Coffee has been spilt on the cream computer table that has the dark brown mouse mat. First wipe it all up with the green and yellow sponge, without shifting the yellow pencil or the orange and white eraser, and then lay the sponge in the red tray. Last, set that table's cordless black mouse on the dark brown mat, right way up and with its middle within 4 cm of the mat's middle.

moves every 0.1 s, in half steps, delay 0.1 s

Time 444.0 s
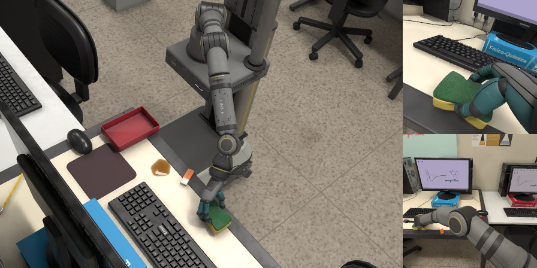C550 R547795413528587458422495437039t513515604i518566605m504569605e538723520

R446462553500460500500t500507499m500494499
R442480558501452499500t500505499i500496499
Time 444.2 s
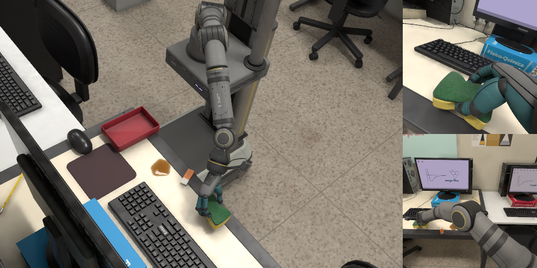C550 R544790415530587460426495433035t513517604i518563605m504566605e535717523

R442494560501450499500t500503500i500497500m500496500
R442502560501448499500t500503500i500498500m500497500
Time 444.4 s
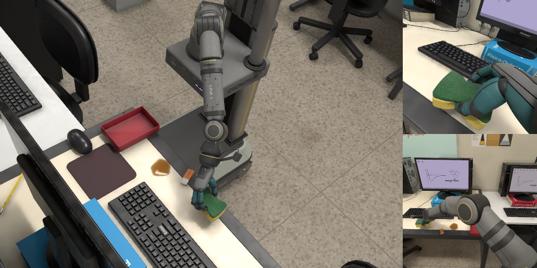C550 R540788420534587463434494425035t513516604i518563605m504566605e531712526

R444504560501448499500t500503500i500498500
R444502558501448499500i500498500
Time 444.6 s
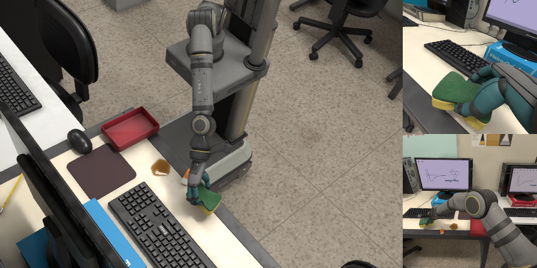C550 R536788424539587469444495417038t513514605i518564605m504566605e524709528

R443494556499448499500t500504500
R443486553497448497500i500498500m500497500
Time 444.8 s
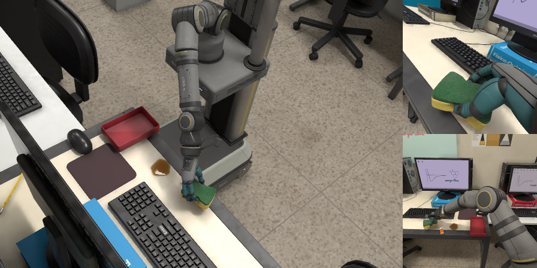C550 R533790428542587474453496412040t513512605i518565605m504566606e512711532

R440484553497446497500
R440484553497446497500t500505499
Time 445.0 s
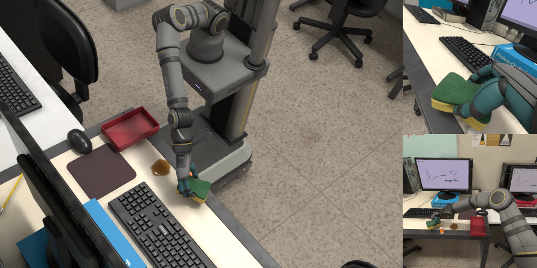C550 R529790433545587481468496405042t512511605i518565606m504566606e498718537

R439488555497446497500m500497499
R440492556498446496500
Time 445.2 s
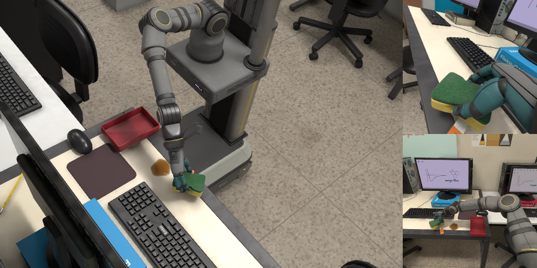C550 R525789437547587487481496402043t512511605i518566606m504566606e489727543

R440496556498448496500
R443496556500448497500
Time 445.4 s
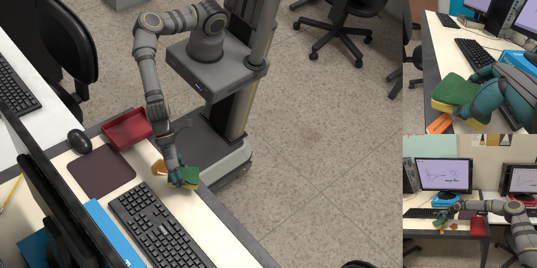C550 R520788442549587493495495400043t512510605i518566606m504566606e484735547

R443498556500448497500e489558515
R443500559499448499500e495550506
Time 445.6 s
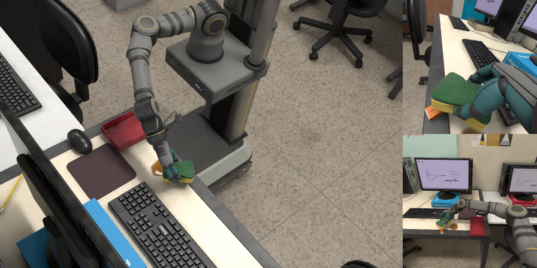C550 R516788446550587500508495400043t512510604i518566606m504566606e482740550

R438506565499450499500e495540512
R434512572499454499500i500498500e493532513
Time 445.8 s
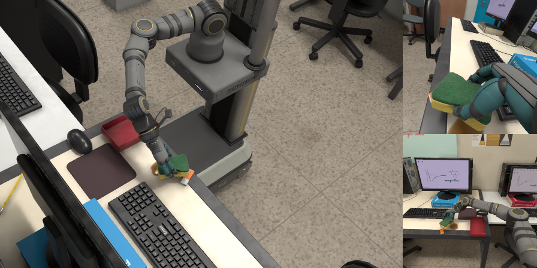C550 R513788449550587505518495402043t512510604i518566606m504566606e481744551

R436520569501466499500e492526520
R444524560
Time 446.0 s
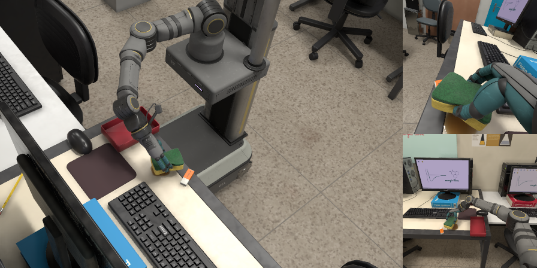C550 R507789456548587512533494406043t512510604i518566606m504566606e480747552

R461520543
hold
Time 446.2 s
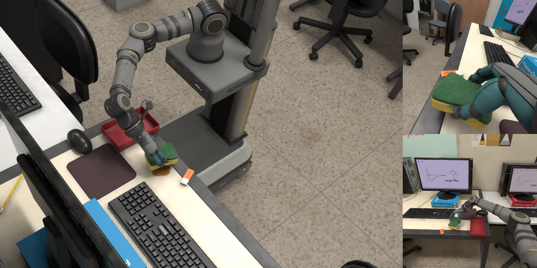C550 R502790461548586516540494409043t512510604i518566606m504566606e480749554

R491506510
hold
